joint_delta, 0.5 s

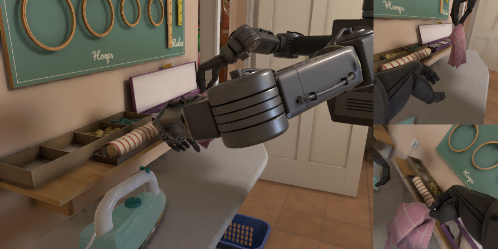R joints 85 36 -81 120 50 -70 59, 501 -7 1159, 16 9 -98, 85 49 19, 0, tips 12 33 104, 19 42 105, 3 41 105, -11 38 102, -24 40 92. L joints 69 73 -91 112 123 -29 -9, 443 178 1038, -25 -58 -77, -87 48 -8, 28, tips 13 -19 105, 18 -60 105, 3 -60 105, -11 -61 102, -24 -62 92. Torso joints 834. Base. Camera 37 911 1366, 48 -82 -30, -87 -50 0

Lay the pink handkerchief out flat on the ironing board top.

R550501547441580519419501t502515494i498491496m501496498r500500500l500500500 L503506516507537484519499t500500500i500500500m500499500r500500500l500499500
